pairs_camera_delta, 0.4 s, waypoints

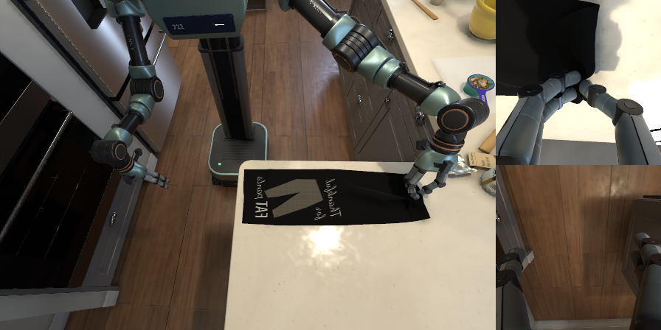R -390 71 863, 8 47 88, 99 2 -10, 126, tips 0 -75 146, 12 74 147, -12 74 147. L 489 79 635, 3 81 59, 100 3 -9, 0, tips 0 9 146, 12 -5 147, -12 -9 146. Camera 1586, -9 -47 -88

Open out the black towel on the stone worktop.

R: position x=+0 y=+0 z=+0 rotation rx=-0.1 ry=+0.1 rz=+0.0 | L: position x=+9 y=+5 z=+7 rotation rx=+0.5 ry=+0.6 rz=-0.9 thumb thumb_x=+0 thumb_y=-16 thumb_z=-8 index index_x=+0 index_y=+13 index_z=-6 middle middle_x=+0 middle_y=+11 middle_z=-4
